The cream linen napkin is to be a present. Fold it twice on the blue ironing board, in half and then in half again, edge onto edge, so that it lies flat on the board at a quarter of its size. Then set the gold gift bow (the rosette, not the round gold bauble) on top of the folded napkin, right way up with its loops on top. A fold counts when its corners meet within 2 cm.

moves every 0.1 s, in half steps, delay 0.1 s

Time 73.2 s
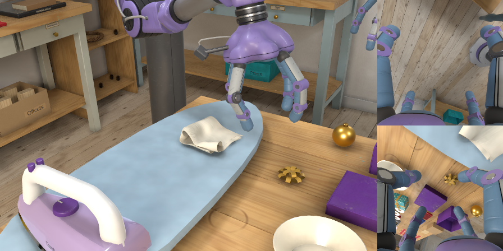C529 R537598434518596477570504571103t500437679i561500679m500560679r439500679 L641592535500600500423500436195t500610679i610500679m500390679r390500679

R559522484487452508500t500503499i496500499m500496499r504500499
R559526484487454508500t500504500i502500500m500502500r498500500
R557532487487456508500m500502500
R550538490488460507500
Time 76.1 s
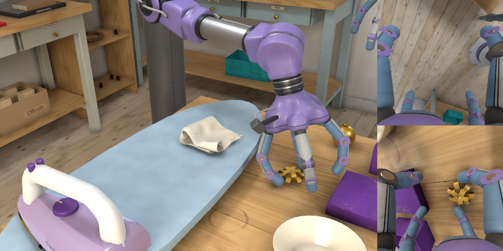C529 R557632428522594473513524596099t500440679i560500679m500559679r441500679 L641592535500600500423500436195t500610679i610500679m500390679r390500679

R500500500
R500500500
hold
hold
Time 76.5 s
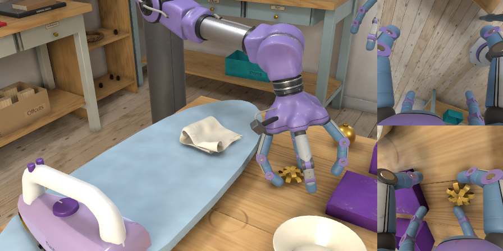C529 R557632429521594473513524596099t500440679i559500679m500559679r441500679 L641592535500600500423500436195t500610679i610500679m500390679r390500679

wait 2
Rt500501500i499500500m500499500r501500500
R499500502t500512500i488500500m500488500r512500500
R498500503
R497500505t500512500i488500500m500488500r512500500
R498500503t500513500i501500500m501501500r512500500
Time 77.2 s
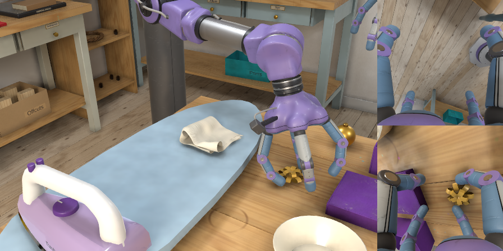C529 R557632429522594473513524596080t500451679i551499679m499551679r450500679 L641592535500600500423500436195t500610679i610500679m500390679r390500679

R498502503t500504500i499501500m501499500r504500500
R497504505t500503499i494501499m501494499r503500499
R497504505t500501499i491501499m501491499r502500499
R496504502
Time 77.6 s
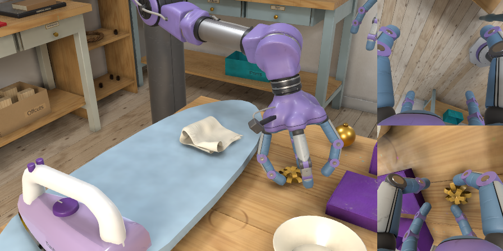C529 R556632430522594473513524596071t500458679i549498679m498548679r457500678 L641592535500600500423500436195t500610679i610500679m500390679r390500679

R496502502
R496506502r502500500
R498506503t500501500i497503500m503497500
hold
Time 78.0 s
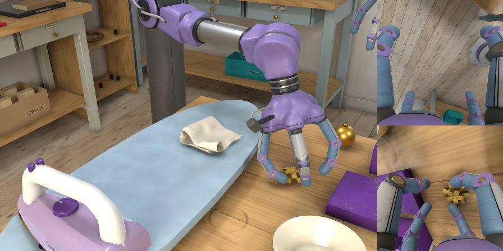C529 R556632430522594473513524596064t500460678i543497678m497543678r459500678 L641592535500600500423500436195t500610679i610500679m500390679r390500679

Rr501500500
Rt500501500i497503500m503497500r501500500
Rr501500500
Rt500501500m503497499r501500500
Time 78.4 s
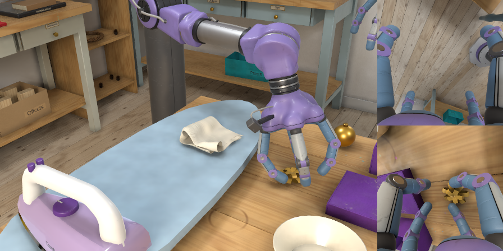C529 R555632431522594473513524596062t500461678i542497678m497542679r460500678 L641592535500600500423500436195t500610679i610500679m500390679r390500679

Rt500501500m503496499r501500500
Rr501500500
Rt500501500i497503499r501500500
Rr501500500
Rr501500500
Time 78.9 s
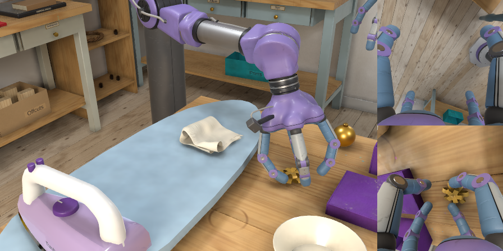C529 R555632431521594473513524596060t500462678i541497678m497542678r461500678 L641592535500600500423500436195t500610679i610500679m500390679r390500679

hold
hold
R500502500
R500500500
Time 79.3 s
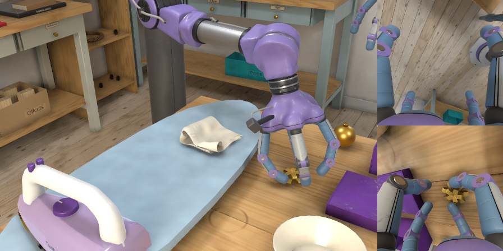C529 R556633431522594473513524596059t500462678i541497678m497541678r462500678 L641592535500600500423500436195t500610679i610500679m500390679r390500679

R500494500
R500488500
R500484500
R500484500
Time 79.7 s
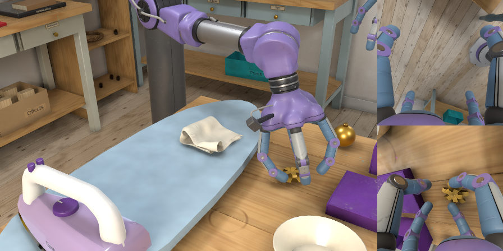C529 R555631431522594473513524596059t500462678i541497678m498541678r462500678 L641592535500600500423500436195t500610679i610500679m500390679r390500679

R500488500
hold
hold
hold
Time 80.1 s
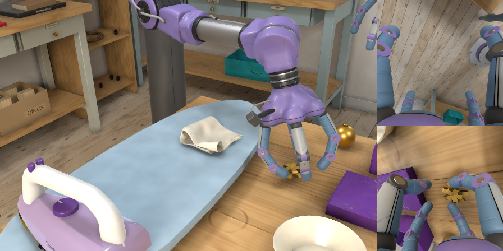C529 R555629431522594473513524596059t500462678i541497678m498541678r462500678 L641592535500600500423500436195t500610679i610500679m500390679r390500679

R496474502
R489446505
R478424512
R466422523502498501500
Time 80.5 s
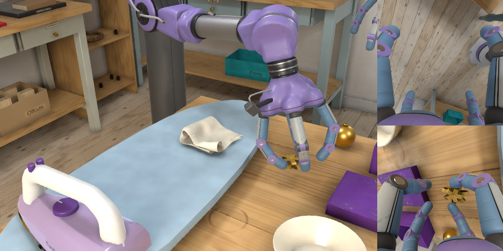C529 R554622432522594473513525596059t500462678i541497678m498541678r462500678 L641592535500600500423500436195t500610679i610500679m500390679r390500679

R448432535
R431448545
R418468551
R413480555
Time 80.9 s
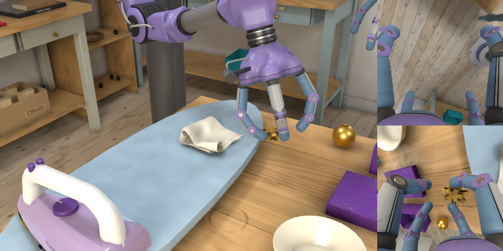C529 R540608441522594473513525596059t500462678i542497678m498541678r462500678 L641592535500600500423500436195t500610679i610500679m500390679r390500679

R416494554
R421506550
R431518545
R440526539
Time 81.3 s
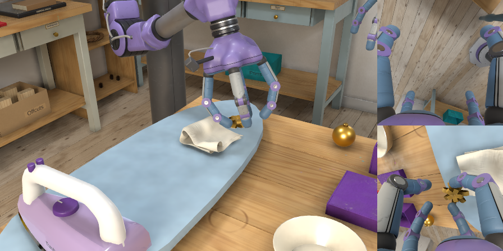C529 R525608450522594473513525596059t500462678i542497678m498541678r462500678 L641592535500600500423500436195t500610679i610500679m500390679r390500679

R454530529
R469532520
R483522511
hold
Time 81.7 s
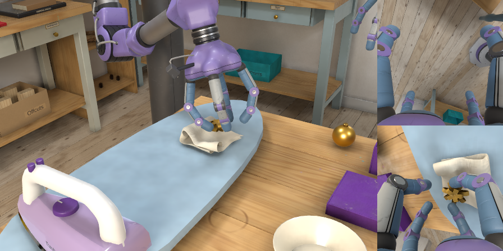C529 R516614456522594473512524596059t500462678i542497678m498541678r462500678 L641592535500600500423500436195t500610679i610500679m500390679r390500679

hold
hold
R502502501
R503506502500502500500
R503510502
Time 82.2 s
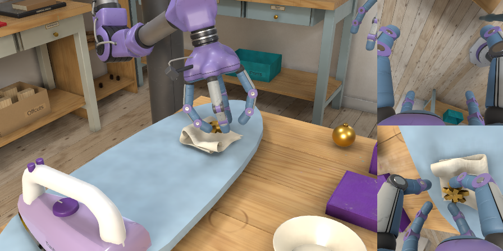C529 R516614456522594474513524596059t500462678i542497678m498541678r462500678 L641592535500600500423500436195t500610679i610500679m500390679r390500679

R502512504
R502512504
R503512502
R502512501
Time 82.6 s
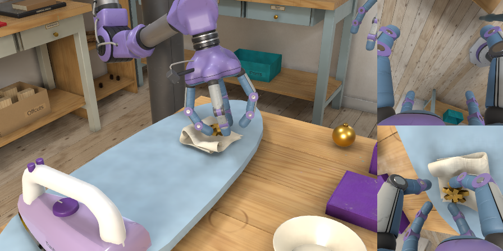C529 R517617457521594474513524596059t500462678i542497678m498541678r462500678 L641592535500600500423500436195t500610679i610500679m500390679r390500679

R500508500
hold
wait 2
R501500498t500494501i503503500m502503500r494500501
R504498498t500484501i512503501m502512501r484500501
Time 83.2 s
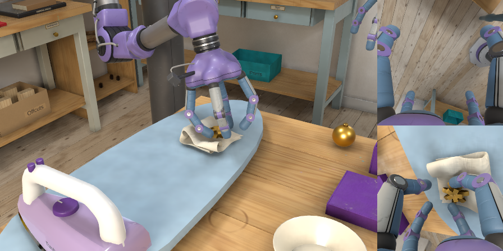C529 R517618457521594474513524596059t500462678i542497678m498541678r462500678 L641592535500600500423500436195t500610679i610500679m500390679r390500679

R504496498t500479500i517503500m502517500r479500501
R504496498t500484500i516501500m501516500
R504496498i509500500r490500500
R504496498m500504500
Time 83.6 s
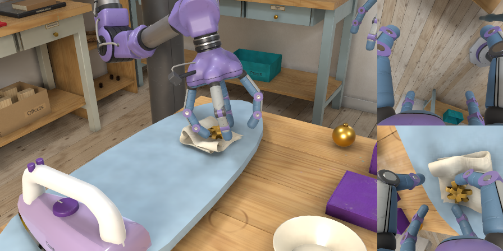C529 R518617456521594474513524596093t500443679i556500679m500556679r444500679 L641592535500600500423500436195t500610679i610500679m500390679r390500679

R503494499
R502478501
R499458502
R496444507498500499500
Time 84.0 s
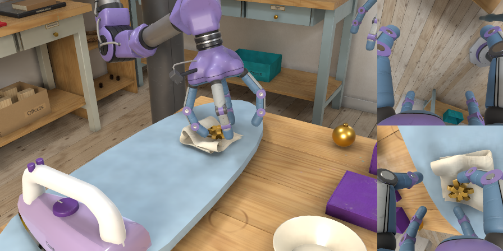C529 R518615456521594474513524596099t500441679i559500679m500560679r440500679 L641592535500600500423500436195t500610679i610500679m500390679r390500679

R491440513497500498500
R482436527493500496500
R476434537490500493500
R467434545487500491500
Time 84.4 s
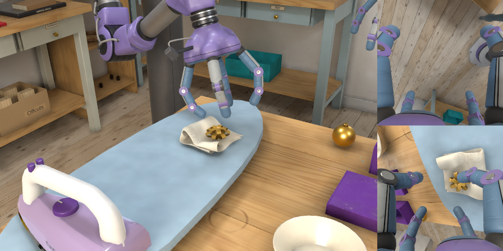C529 R516601460524592470514528595099t500441679i559500679m500560679r440500679 L641592535500600500423500436195t500610679i610500679m500390679r390500679

R465436549487500491500
R469448542488500492500
R480462530492498494500
R490482515
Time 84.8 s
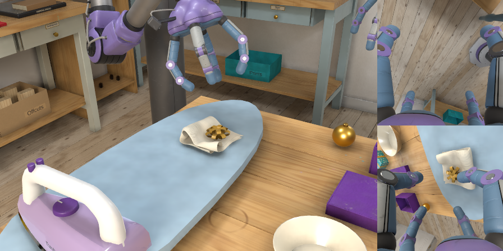C529 R510589468529588461516535592099t500441679i559500679m500560679r440500679 L641592535500600500423500436195t500610679i610500679m500390679r390500679

R497494505500500500500
hold
hold
R500502500
